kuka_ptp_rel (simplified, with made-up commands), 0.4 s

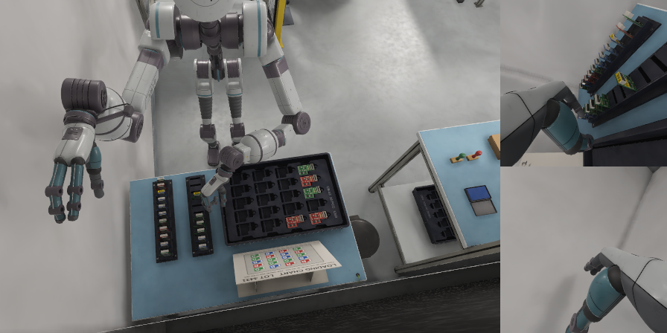R joints 107 13 -13 77 13 -71 10, 930 -234 904, 81 0 -59, 59 -1 81, 119, tips 21 -14 152, 30 130 154, 6 130 154. L joints 52 26 -46 112 21 -63 -17, 726 -9 141, 57 15 -81, -43 89 -13, 26, tips 22 -26 153, 22 -90 154, 9 -54 93. Torso joints 508. Base. Camera 1155 101 1582, -40 3 -92, 5 100 2

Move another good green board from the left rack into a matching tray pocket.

L: PTP_REL {A1 4.23, A2 -1.45, A3 -7.41, A4 -2.68, A5 2.02, A6 4.11, A7 -11.49}
L: GRIP(25.6)
